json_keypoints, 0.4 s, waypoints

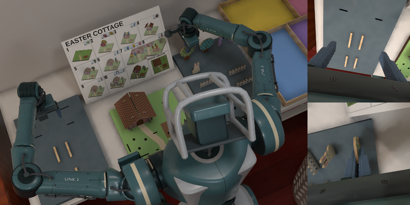R 581 -224 97, 0 0 -100, 100 1 0, 3. L 451 419 216, 0 0 -100, 1 -100 0, 90. Base. Camera -360 291 1614, 45 -16 -88, -41 -91 -4
{"right": {"points": [580.5, -224.0, 217.4, 568.9, -224.0, 97.3, 592.4, -223.9, 97.4]}, "left": {"points": [450.7, 419.4, 335.9, 451.0, 364.6, 215.8, 450.4, 474.4, 215.9]}, "base": [0.0, 0.0, 0.000]}

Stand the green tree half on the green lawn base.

{"right": {"points": [576.9, -221.3, 248.2, 566.8, -221.3, 128.2, 586.8, -221.2, 128.2]}, "left": {"points": [450.6, 419.4, 335.9, 450.9, 364.6, 215.8, 450.3, 474.4, 216.0]}, "base": [0.1, 0.0, 0.000]}
